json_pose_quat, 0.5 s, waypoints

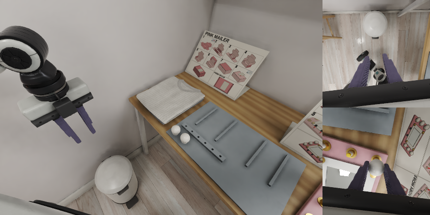R 421 -561 91, 0 0 -100, 79 -61 0, 41. L 319 303 224, 0 0 -100, 86 -51 0, 36. Base. Camera 148 19 585, 67 16 -73, 23 -97 0
{"right": {"position": [0.421, -0.561, 0.091], "rotation": [0.002, 0.898, 0.441, 0.000], "gripper": 0.041}, "left": {"position": [0.319, 0.303, 0.224], "rotation": [0.000, 0.868, 0.497, 0.000], "gripper": 0.036}, "base": [0.000, 0.000, 0.000]}

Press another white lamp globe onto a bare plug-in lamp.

{"right": {"position": [0.422, -0.561, 0.066], "rotation": [0.002, 0.898, 0.441, 0.001], "gripper": 0.031}}
